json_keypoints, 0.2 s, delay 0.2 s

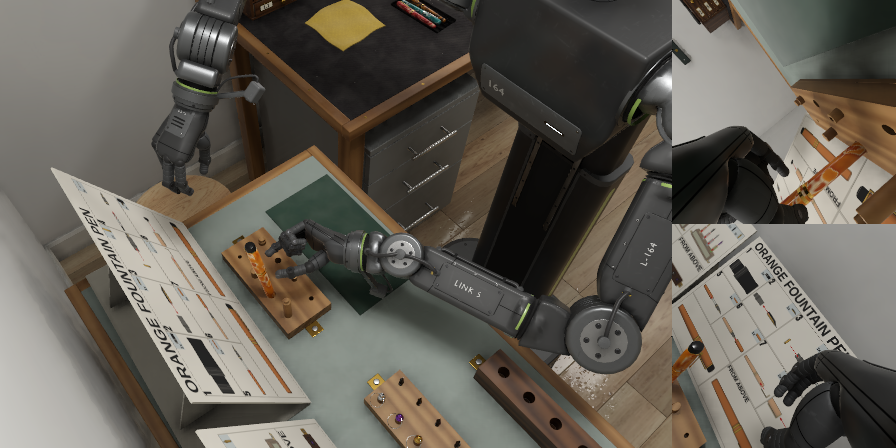R 590 -237 223, 0 0 -100, 94 34 0, 29, tips 12 18 104, 20 60 105, 5 60 105, -8 34 55, -18 33 50. L 544 -104 106, 96 -25 -13, 26 96 7, 19, tips 12 -17 104, 13 -62 106, 6 -37 62, -8 -34 55, -18 -33 50. Base. Camera 791 344 917, -37 -45 -81, -78 63 0
{"right": {"points": [589.9, -237.3, 343.3, 566.7, -245.5, 223.3, 613.0, -228.5, 223.4], "thumb": [12.4, 18.3, 103.9], "index": [19.7, 60.5, 105.1], "middle": [5.1, 60.0, 104.8], "ring": [-8.1, 34.1, 55.3], "little": [-17.9, 32.5, 50.0]}, "left": {"points": [428.7, -74.1, 121.8, 548.9, -84.8, 107.2, 538.8, -122.6, 104.4], "thumb": [12.5, -17.3, 104.3], "index": [12.6, -61.6, 105.7], "middle": [5.5, -36.6, 62.3], "ring": [-7.9, -34.2, 55.0], "little": [-18.0, -32.5, 50.3]}, "base": [0.0, 0.0, 0.000]}

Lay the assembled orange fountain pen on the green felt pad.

{"right": {"points": [589.9, -237.4, 343.3, 566.9, -245.5, 223.3, 612.9, -228.6, 223.3], "thumb": [12.2, 19.1, 103.9], "index": [20.0, 60.4, 105.1], "middle": [5.0, 60.1, 104.8], "ring": [-8.2, 34.2, 54.9], "little": [-17.8, 32.5, 50.0]}, "left": {"points": [454.6, -80.7, 119.5, 574.9, -91.5, 106.4, 565.0, -129.1, 103.8], "thumb": [12.6, -17.1, 104.3], "index": [12.5, -61.7, 105.7], "middle": [5.5, -36.6, 62.4], "ring": [-7.9, -34.3, 54.6], "little": [-17.9, -33.0, 49.8]}}
